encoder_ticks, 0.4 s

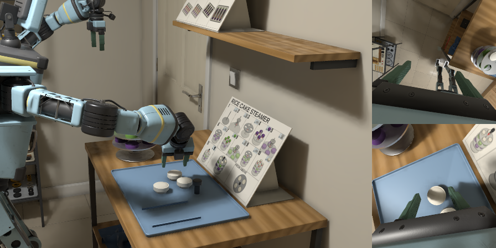R joints 101 62 -101 77 -60 63 -70, 534 -389 69, 13 48 -87, 96 -29 -1, 69. L joints 135 45 -88 81 -72 115 -139, 481 309 404, 0 0 -100, 0 -100 0, 110. Torso joints 484. Base. Camera -163 -1718 725, 46 83 -32, 88 -48 2
3197,2758,902,2921,1369,2761,1257,69,3581,2561,1046,2971,1233,3357,462,110,484,0,0,2048

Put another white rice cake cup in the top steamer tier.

3191,2756,902,2916,1369,2758,1253,69,3581,2561,1046,2972,1233,3357,462,110,484,0,0,2048
